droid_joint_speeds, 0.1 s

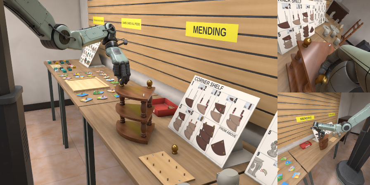R joints 42 40 56 -34 -114 112, 439 -480 249, 0 0 -100, -96 -29 0, 22, tips 20 35 149, 31 76 149, 8 77 150, -13 52 67. Torso joints 808. Base. Camera -854 -305 576, 94 -19 -29, -20 -98 0

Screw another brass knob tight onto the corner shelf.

[0.00, 0.00, 0.00, 0.00, 0.00, 0.00, 0.76, 0.000, -0.028, 0.000, 0.000, 0.030, 0.001, 0.000, 0.028, 0.000, 0.000, -0.005, 0.010, 0.000, 0.000, 0.000, 0.00]
